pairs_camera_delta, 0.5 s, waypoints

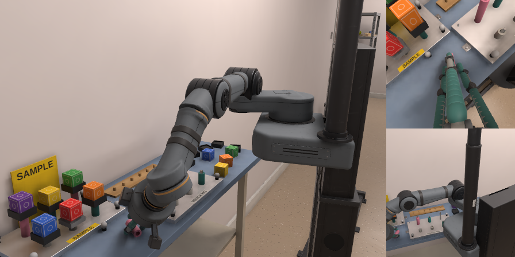R -156 254 939, -37 50 78, 56 -55 62, 35. Base. Camera 543, 0 -96 -29

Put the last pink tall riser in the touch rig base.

position x=+1 y=+2 z=+0 rotation rx=-0.1 ry=-0.1 rz=-0.1 grip=-11 | base forward=+0 left=+0 turn_left=+0.0
